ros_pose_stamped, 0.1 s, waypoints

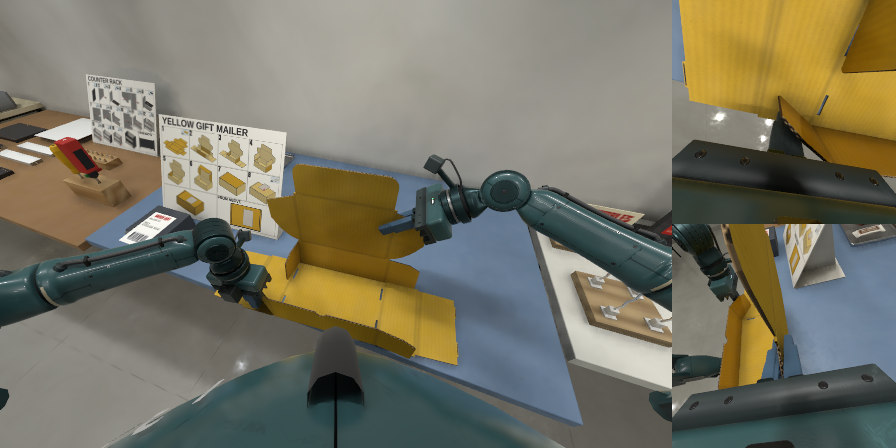R 458 -104 184, 21 77 -61, 96 -27 -1, 3. L 376 185 23, -3 -11 -99, -23 -97 11, 0. Base. Head 0 45. Camera 110 0 540, 71 0 -71, 0 -100 0
right_pose: {position: {x: 0.4581, y: -0.1040, z: 0.1844}, orientation: {x: -0.714, y: -0.542, z: -0.350, w: 0.272}}
right_gripper: {position: 0.0027}
left_pose: {position: {x: 0.3758, y: 0.1848, z: 0.0230}, orientation: {x: 0.991, y: -0.119, z: -0.007, w: 0.055}}
left_gripper: {position: 0.0000}
base: {forward: 0.0000, left: 0.0000, turn_left: 0.000}
head: {pan: -0.001, tilt: 0.784}

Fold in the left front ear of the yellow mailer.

right_pose: {position: {x: 0.4576, y: -0.1037, z: 0.1847}, orientation: {x: -0.714, y: -0.542, z: -0.349, w: 0.274}}
right_gripper: {position: 0.0000}
left_pose: {position: {x: 0.4118, y: 0.1409, z: 0.0233}, orientation: {x: 0.993, y: -0.118, z: -0.002, w: 0.020}}
base: {forward: -0.0001, left: 0.0004, turn_left: -0.001}
head: {pan: -0.003, tilt: 0.784}
